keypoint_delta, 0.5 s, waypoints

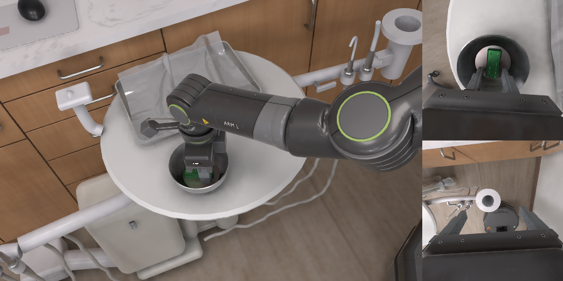R 422 513 901, 0 100 0, 94 0 34, 110. L -79 722 450, 0 100 0, 8 0 100, 38. Camera 746, -8 81 58, 100 10 0

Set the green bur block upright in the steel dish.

R500500500 L515410495503500542497500457
